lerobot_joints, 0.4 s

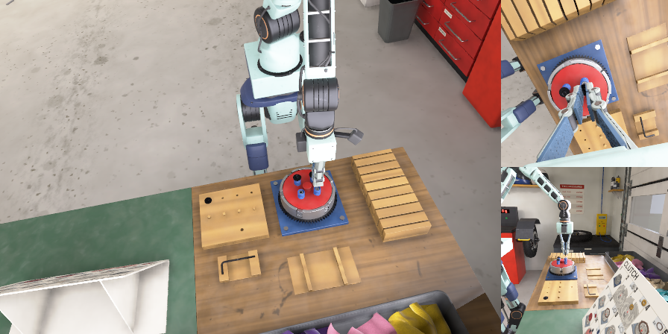R joints -22 27 -25 110 16 45 -97, 483 14 147, 0 0 -100, 100 -8 0, 8. Torso joints 429. Base. Camera 1024 -134 903, -63 -2 -77, 13 98 -13
{"j1.pos": -21.8, "j2.pos": 27.5, "j3.pos": -24.5, "j4.pos": 110.4, "j5.pos": 15.6, "j6.pos": 45.5, "j7.pos": -96.6, "grip.pos": 5, "t1.pos": 429.4, "forward.pos": 0.0, "left.pos": 0.0, "turn_left.pos": 0.0}

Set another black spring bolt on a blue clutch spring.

{"j1.pos": -21.3, "j2.pos": 28.4, "j3.pos": -23.9, "j4.pos": 110.9, "j5.pos": 16.1, "j6.pos": 43.9, "j7.pos": -97.2, "grip.pos": 0, "t1.pos": 429.4, "forward.pos": 0.0, "left.pos": -0.1, "turn_left.pos": 0.0}
